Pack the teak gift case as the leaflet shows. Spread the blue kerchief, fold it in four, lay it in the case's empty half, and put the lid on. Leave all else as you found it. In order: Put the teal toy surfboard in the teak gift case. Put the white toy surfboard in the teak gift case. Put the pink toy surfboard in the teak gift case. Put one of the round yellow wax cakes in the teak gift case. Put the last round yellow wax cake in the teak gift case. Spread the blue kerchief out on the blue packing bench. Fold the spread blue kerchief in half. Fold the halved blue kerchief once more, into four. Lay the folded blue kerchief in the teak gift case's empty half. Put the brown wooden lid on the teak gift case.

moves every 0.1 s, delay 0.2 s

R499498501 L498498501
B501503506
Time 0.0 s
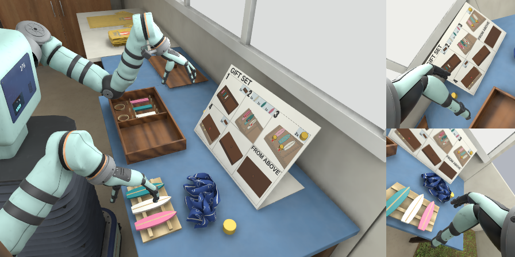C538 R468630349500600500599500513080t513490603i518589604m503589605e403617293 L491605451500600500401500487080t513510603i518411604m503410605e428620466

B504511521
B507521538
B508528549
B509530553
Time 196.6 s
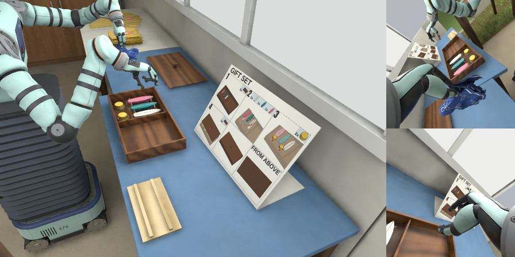C538 R462617466527596510596473499026t512513605i513566605m505537562e398632415 L418617556500600500445500584000t512469606i514458605m506462553e349602610

hold
hold
hold
hold
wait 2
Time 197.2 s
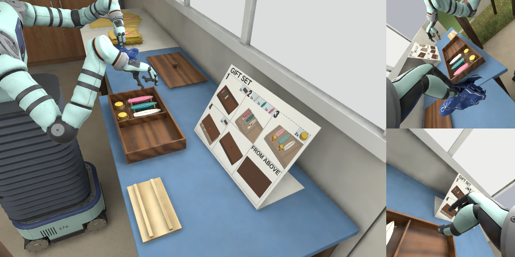C538 R462617466527596510596473499026t512513605i513566605m505537562e398632415 L418617556500600500445500584000t512469606i514458605m506462553e349602610

B502495496
B506484485
R501500498501500500500 B510471473
B514459463
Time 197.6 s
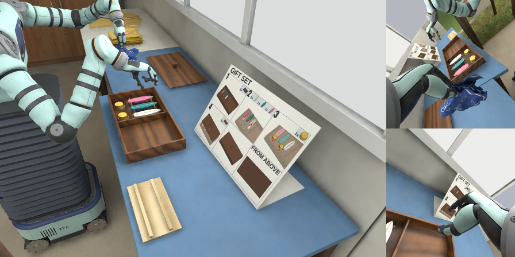C538 R463616462527596509596473497026t512513605i513566605m505537562e399632411 L420616553500600499447501585000t512469606i514458605m506462553e354602606

B516450455
R501500495 B517446451
Li503516492 B518447451
B516452455
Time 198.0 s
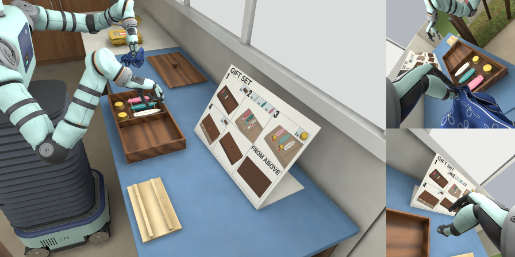C538 R474617418528596506595474483026t512513605i513566605m505537562e402632384 L446617515499600500460500592000t512473606i515462604m506462553e383602583

B513460463
B510471474
L497498504 B506484486
hold
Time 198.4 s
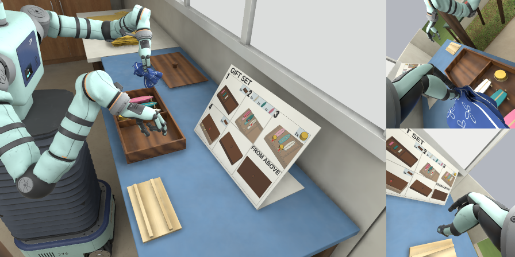C538 R477618391528596504593474474026t512513605i513566605m505537562e401632360 L457617490499600500469500595000t511473606i515462604m506462553e405602561

hold
hold
hold
hold
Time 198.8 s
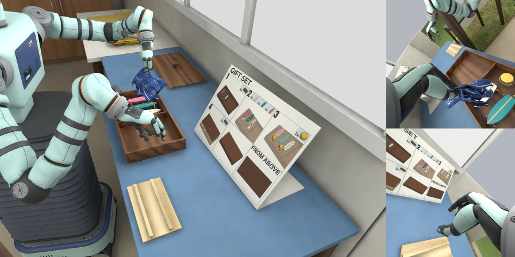C538 R476616391529596503593473473026t512513605i513566605m505537562e402632359 L458617490500600499470501595000t511473606i515462604m506462553e406602559

hold
hold
hold
hold
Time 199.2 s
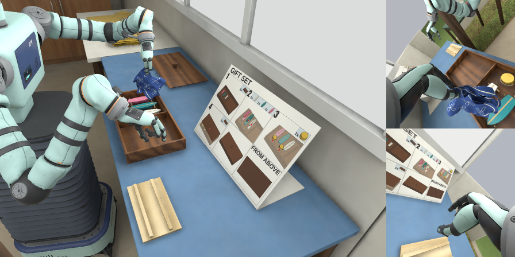C538 R477617390528596503593473473026t512513605i513566605m505537562e401632359 L458617489500600500470500595000t511473606i515462604m506462553e406602559

hold
hold
hold
hold
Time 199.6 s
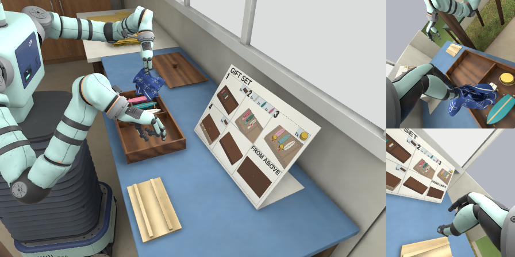C538 R477617390528596503593473473026t512513605i513566605m505537562e401632359 L458617489500600500470500595000t511473606i515462604m506462553e406602559

hold
hold
hold
hold
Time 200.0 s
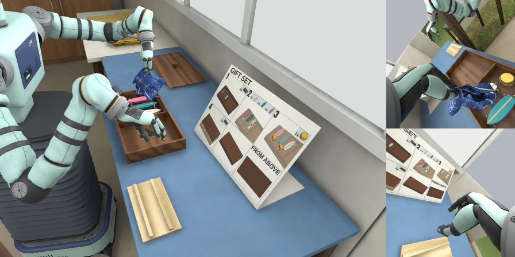C538 R477617390528596503593473473026t512513605i513566605m505537562e401632359 L458617489500600500470500595000t511473606i515462604m506462553e406602559

hold
hold
hold
hold
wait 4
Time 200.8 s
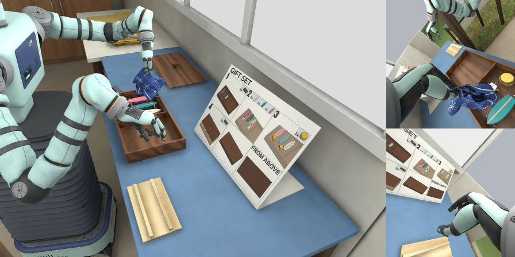C538 R477617390528596503593473473026t512513605i513566605m505537562e401632359 L458617489500600500470500595000t511473606i515462604m506462553e406602559

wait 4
L501499495500497500500
L503499488500493500500
L504499482500489500500
L505500478500487499500
L507500475500484499500
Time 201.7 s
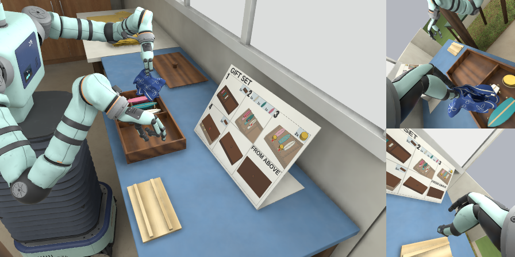C538 R477617390528596503593473473026t512513605i513566605m505537562e401632359 L459617485499600500463500593000t511473606i515462604m506462553e408601556

L508500472500482499500
L509500471500482499500
L509500471499482499500
L508501472499482499500
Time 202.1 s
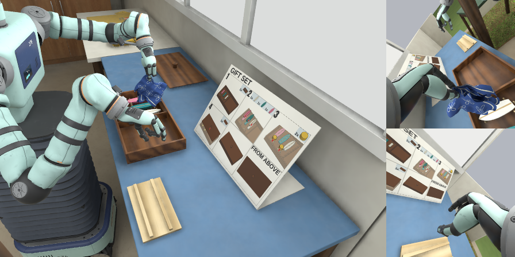C538 R477617390528596503593473473026t512513605i513566605m505537562e401632359 L463618474500600500441500581000t511473606i515462604m506462553e413599548

L508502473500482499500
L507503474500483499500e508499471
L506505475500485499500
L505509475500486499500
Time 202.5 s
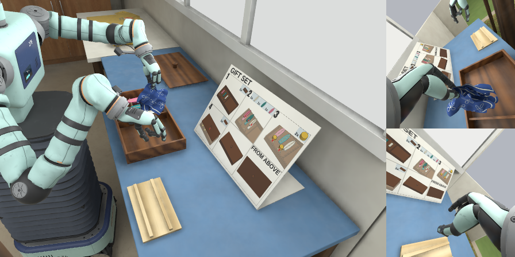C538 R477617390528596503593473473026t512513605i513566605m505537562e401632359 L468619461500600500422500562000t511473606i515461604m506462553e418597537

L505511475500486500500
L505512476500487500500
L505512478500488499500
L503509484500491499500
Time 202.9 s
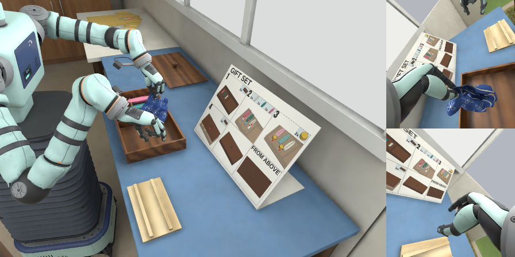C538 R477617390528596503593473473026t512513605i513566605m505537562e401632359 L471624450499600500410499544000t510472606i515461604m506462553e420597524

L501506490499494499500
L500502495499497499500
hold
hold
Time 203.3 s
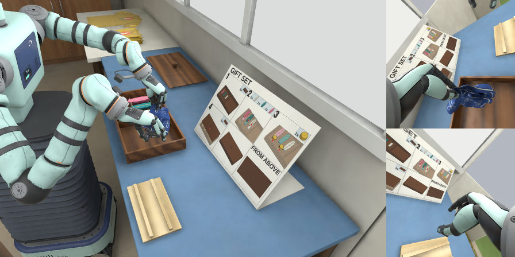C538 R477617390528596503593473473026t512513605i513566605m505537562e401632359 L473628443500600500405500533000t510472606i515461604m506462553e420598518

hold
hold
hold
hold
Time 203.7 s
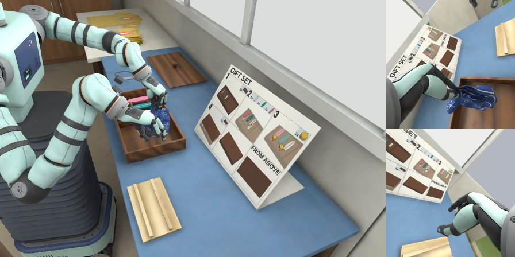C538 R477617390528596503593473473026t512513605i513566605m505537562e401632359 L473628443500600500405500533000t510472606i515461604m506462553e420598518

hold
L497501501499500496500
L496503502497500493500
L496504503496501489500
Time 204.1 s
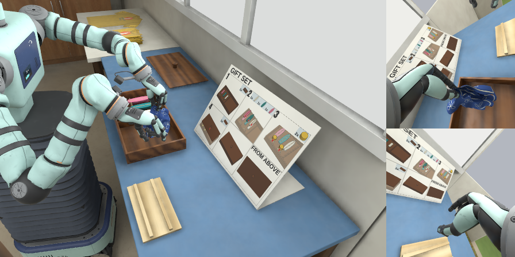C538 R477617390528596503593473473026t512513605i513566605m505537562e401632359 L473628443501600499405501533000t510472606i515461604m506462553e420599518

L495505503495502486500
L493506503494502485500
L492507504494501486500
L490508505496501488500
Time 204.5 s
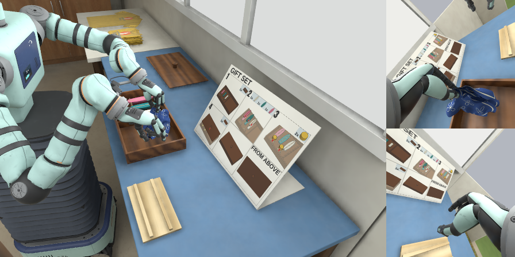C538 R477617390528596503593473473026t512513605i513566605m505537562e401632359 L472631443522597492409523534000t510472606i515461604m506462553e417606525

L488509506497501491500
L484510507497500493500
L480511509497500494500
L479512510498500496500
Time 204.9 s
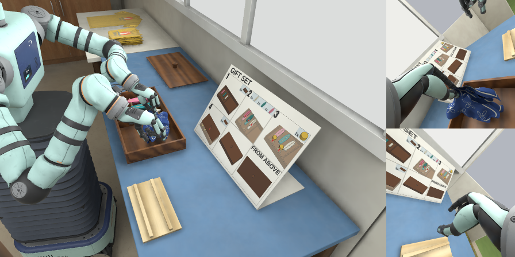C538 R477617390528596503593473473026t512513605i513566605m505537562e401632359 L468635445535593487413537533000t510472606i515461604m506462553e412614531

L480514510499500497500
L480515509e490512512
L481515509e491511511
L482517509500500500500e489512510
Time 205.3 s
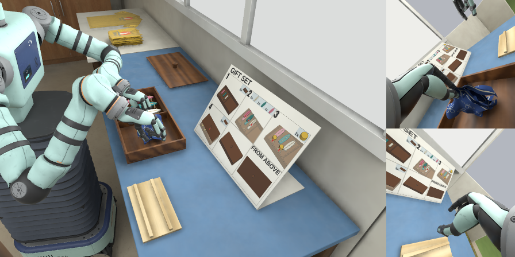C538 R477617390528596503593473473026t512513605i513566605m505537562e401632359 L459641449541590484416544532000t510472606i515461604m506462553e407621537

L483518508e488512508
L485519507e489510507
L487519506e490509506
L489517504e492508505
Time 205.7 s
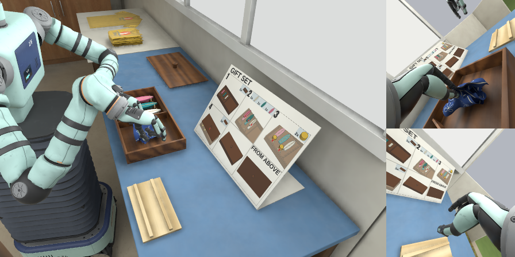C538 R477617390528596503593473473026t512513605i513566605m505537562e401632359 L451650453541590484416544532000t510472606i515461604m506462553e402627541

L491516504e493507504
L494514504e494506503
L495512503e495504502
L496507502t504483494i501507496m500501502
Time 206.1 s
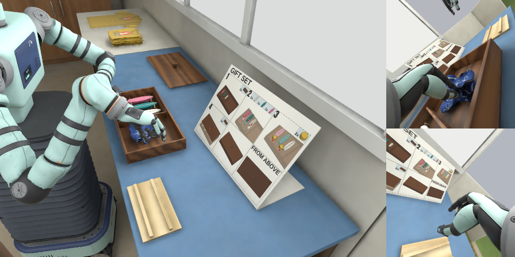C538 R477617390528596503593473473026t512513605i513566605m505537562e402632359 L448658454541590484416544532000t510472606i515461604m506462553e398630543

Lt503497498i499492501m500502506
Lt502507498i498482501m500500507
L500499500t502510499i498481501m500500507
Lt501510500
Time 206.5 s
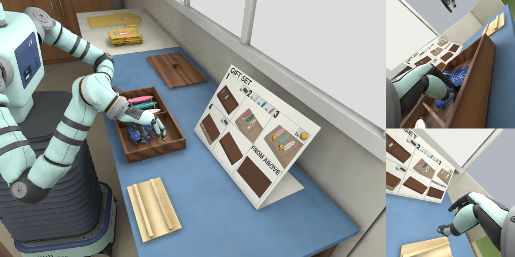C538 R477617390528596503593473473026t512513605i513566605m505537562e401632359 L447660454541590484416544532000t512471604i514454605m506464558e397631543

Li500494500
Lt500501500i500499500
L498497501
L497489502500500501500
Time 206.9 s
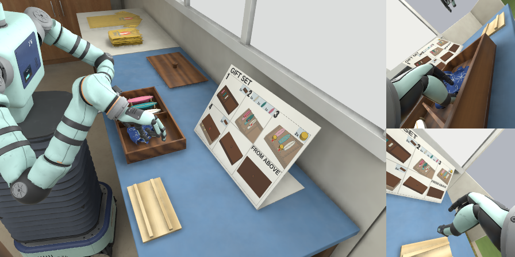C538 R477617390528596503593473473026t512513605i513566605m505537562e401632359 L447661454541590484416544532015t513480604i513441605m506463562e397631543

L496480503501500503500
L497475503502500504500
L499473504502499505500t500503500i500497500e511489499
L503473506503497508500e513486496
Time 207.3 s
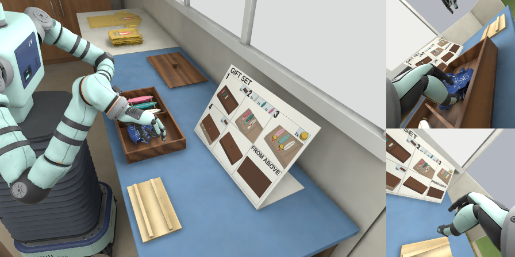C538 R477617390528596503593473473026t512513605i513566605m505537562e401632359 L446654455537592486414540533015t512480604i513441605m506463562e399629543

L508473507504496511500t500503500e514486492
L510472508504495512500t500506500i500495500e515485490
L511474508504495511500i500496500e515484490
L509479506503496509500
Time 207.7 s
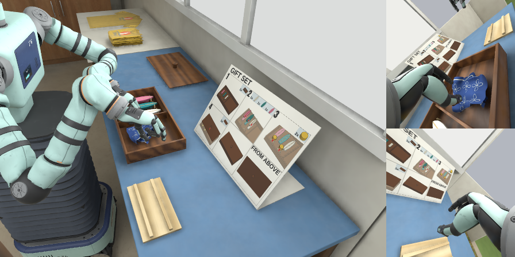C538 R477617390528596503593473473026t512513605i513566605m505537562e401632359 L448644458525596491408527530019t512483604i513438605m506463562e405623540

L505485505502497506500
L502492503502498503500
hold
L499498501500500500500
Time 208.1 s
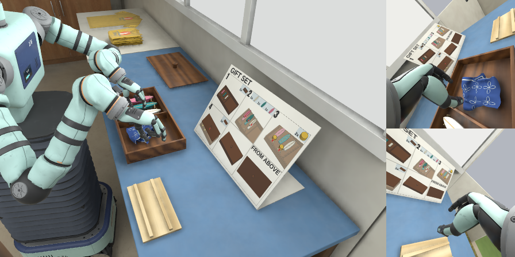C538 R477617390528596503593473473026t512513605i513566605m505537562e401632359 L451636460514599496404515526025t512487604i513435605m506463562e408619538

hold
hold
hold
hold
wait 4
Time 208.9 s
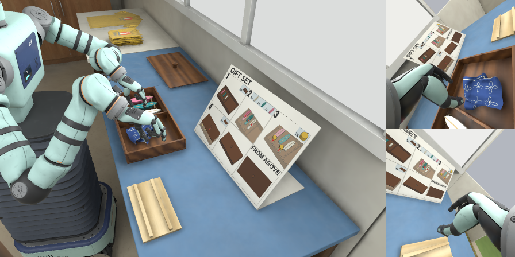C538 R477617390528596503593473473026t512513605i513566605m505537562e401632359 L451636460513599496404514526026t512487604i513435605m506463562e409619538

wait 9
L502504499501503502500
L506511496501506504500
L509517493502509505500
L511520492502511506500
L510519494502510506500
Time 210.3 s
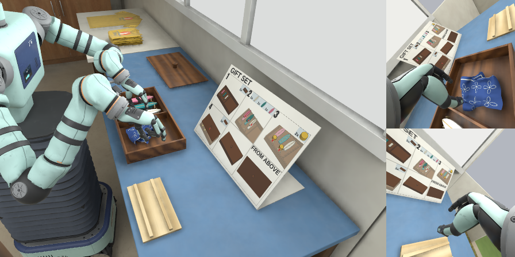C538 R477617390528596503593473473026t512513605i513566605m505537562e401632359 L455643458506600498407507536026t512487604i513435605m506463562e409618537

L508517496501508505500
L505517498500505503500
L502517499
L502515500
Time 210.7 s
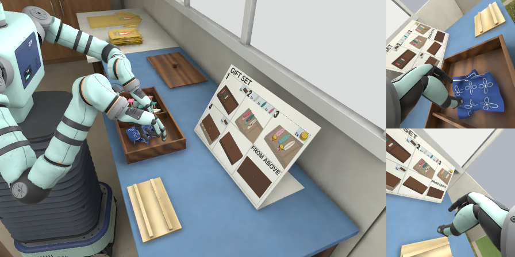C538 R477617390528596503593473473026t512513605i513566605m505537562e401632359 L458650456500600500411500545026t512487604i513435605m506463562e409619535

L503512501
L503512502
L503512502
L502511502
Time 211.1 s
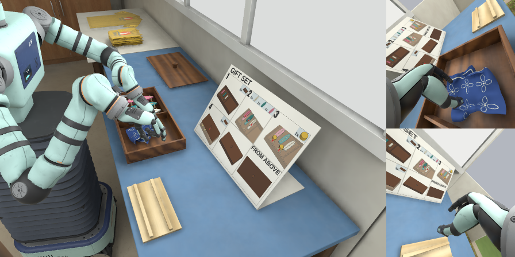C538 R477617390528596503593473473026t512513605i513566605m505537562e401632359 L460657456500600499411500545026t512487604i513435605m506463562e408621534

L502509501
L501504501
L499499501
L498489501
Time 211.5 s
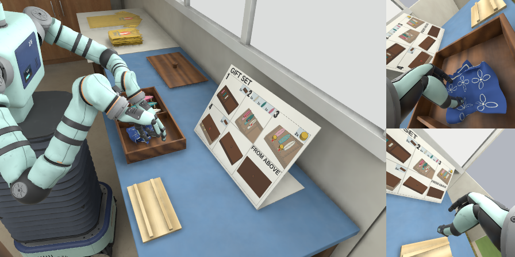C538 R477617390528596503593473473026t512513605i513566605m505537562e401632359 L461661456500600499411500545026t512487604i513435605m506463562e407623534

L498480501
L497476503
L496473505500499500500
L493471510500494500500
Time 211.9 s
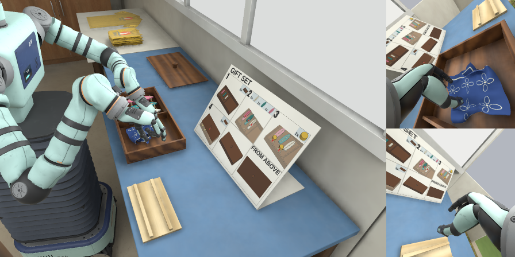C538 R477617390528596503593473473026t512513605i513566605m505537562e401632359 L460655457500600499411500545026t512487604i513435605m506463562e408620535

L490470515500489500500
L489469518500488500500
L489471517501488500500e505485509
L491476514501490501500
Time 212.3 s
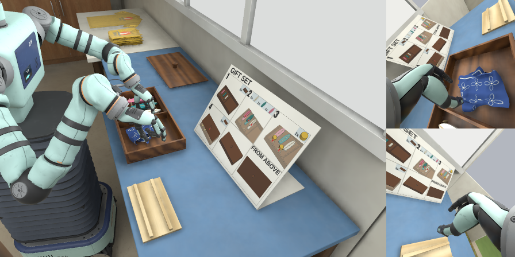C538 R477617390528596503593473473026t512513605i513566605m505537562e401632359 L457642462501600499406501533026t512487604i513434605m506463562e409617539

L493483510500493501500
L496491506
L498496503501499500500
hold
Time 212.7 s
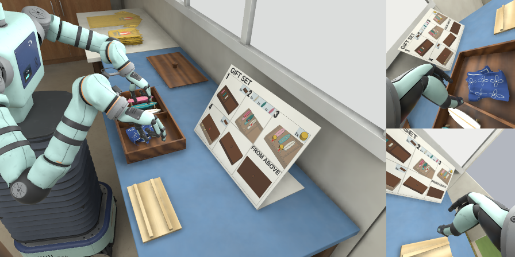C538 R477617390528596503593473473026t512513605i513566605m505537562e401632359 L454635467500600499403500523026t512487604i513434605m506463562e411612541

hold
hold
Lt500502501i501496501m499500504
Lt500509501i502489501m499499518
Lt500517501i504484501m499481536
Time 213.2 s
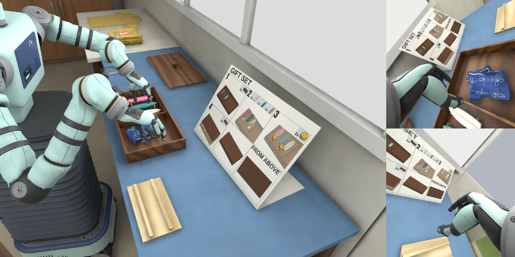C538 R477617390528596503593473473026t512513605i513566605m505537562e401632359 L454635467500600500403500522028t512489605i513432606m505464564e411612541

Lt501520498i505481498m500454537
Li505487498m501454524
Lm501469508
Lm501484500
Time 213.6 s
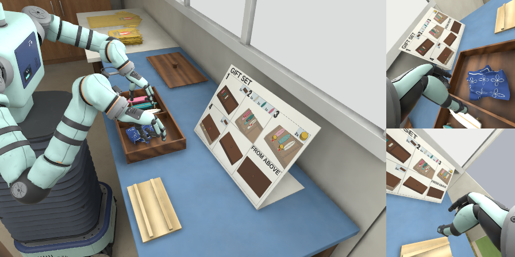C538 R477617390528596503593473473026t512513605i513566605m505537562e401632359 L454635467500600500403500522074t513507604i518413605m505427605e411612541

hold
hold
Lm500498500
hold
